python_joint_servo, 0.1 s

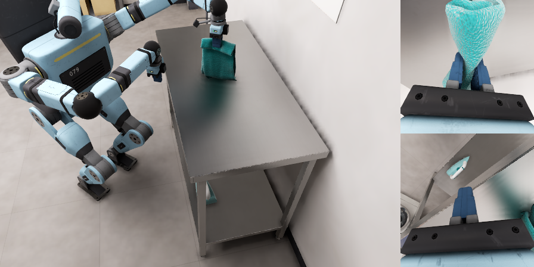R joints 96 0 -87 94 -83 88 -103, 451 153 994, -3 9 -100, -29 95 10, 0. L joints 120 48 -108 83 109 -98 49, 649 383 1133, 0 0 -100, -27 96 0, 17. Torso joints 185. Camera 1281 -736 1887, -37 57 -73, 84 54 -1
right.servo_j([1.667, -0.007, -1.510, 1.635, -1.445, 1.531, -1.790])
right.gripper.move(0.000)
left.servo_j([2.102, 0.836, -1.883, 1.447, 1.910, -1.704, 0.847])
left.gripper.move(0.017)
torso.move(0.185)

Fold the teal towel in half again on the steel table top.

left.servo_j([2.150, 0.861, -1.881, 1.411, 1.917, -1.768, 0.798])
left.gripper.move(0.009)
